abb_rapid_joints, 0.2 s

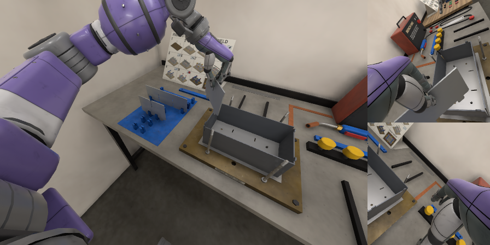R joints 106 67 -46 118 80 -88 29, 490 -251 251, 0 0 -100, 96 30 0, 72, tips 15 -12 123, 16 105 124, 6 44 74, -10 40 66. L joints 121 53 -71 97 104 -71 -17, 543 148 234, 2 -4 -100, -48 88 -5, 0, tips 16 -40 124, 21 -53 126, 4 -51 123, -13 -47 121. Torso joints 374. Base. Camera 173 42 433, 60 36 -71, 52 -85 0
T_ROB_R: MoveAbsJ [106.2,67.2,-46.1,118.1,80.4,-87.8,29.3], vmax, fine, tool0;
T_ROB_R: g_MoveTo 71.5;
T_ROB_R: Set_thumb [15.3,-12.1,123.1];
T_ROB_R: Set_index [15.5,105.3,123.9];
T_ROB_R: Set_middle [6.0,43.6,74.4];
T_ROB_R: Set_ring [-9.8,40.4,66.1];
T_ROB_L: MoveAbsJ [121.3,52.7,-71.1,96.5,104.3,-71.2,-17.0], vmax, fine, tool0;
T_ROB_L: g_MoveTo 0.0;
T_ROB_L: Set_thumb [16.1,-40.4,123.7];
T_ROB_L: Set_index [21.3,-52.7,126.0];
T_ROB_L: Set_middle [3.6,-50.6,123.3];
T_ROB_L: Set_ring [-12.7,-47.5,121.2];
Set_torso [374.2];
Set_base [0.0,0.0,0.0];

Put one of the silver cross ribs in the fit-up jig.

T_ROB_R: MoveAbsJ [106.4,67.2,-46.0,118.0,80.5,-87.9,29.3], vmax, fine, tool0;
T_ROB_R: g_MoveTo 71.0;
T_ROB_R: Set_thumb [15.6,-11.3,123.3];
T_ROB_R: Set_middle [6.0,43.6,74.3];
T_ROB_R: Set_ring [-9.8,40.5,66.1];
T_ROB_L: MoveAbsJ [122.7,44.2,-71.0,92.7,106.8,-72.6,-20.8], vmax, fine, tool0;
T_ROB_L: Set_thumb [18.2,-73.4,105.7];
T_ROB_L: Set_index [18.8,-28.8,113.8];
T_ROB_L: Set_middle [4.3,-44.2,120.3];
T_ROB_L: Set_ring [-11.6,-42.8,118.8];
Set_torso [373.0];
